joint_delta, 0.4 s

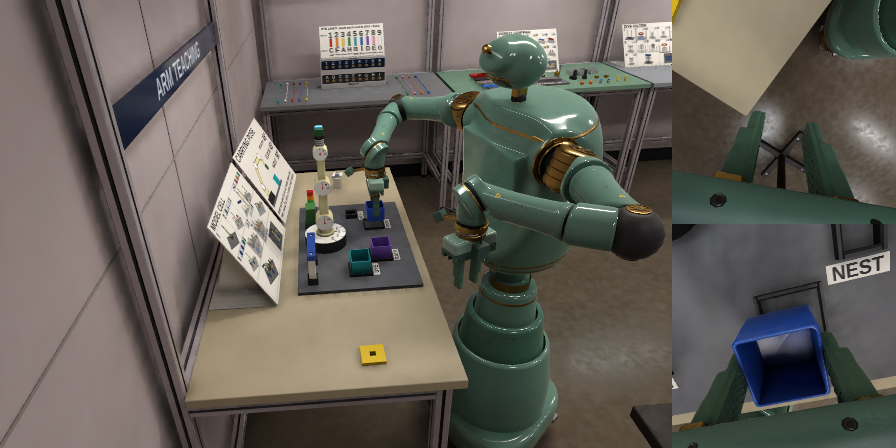R joints 71 70 -85 128 -137 97 41, 350 -298 932, 1 1 -100, -20 -98 -1, 57. L joints 113 75 -107 135 127 -106 15, 333 304 1050, -1 0 -100, -98 -21 1, 33. Torso joints 366. Base. Camera 813 1120 1727, -19 -85 -50, -97 25 -5

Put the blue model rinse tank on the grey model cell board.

R490511498487504480486490 B500500500
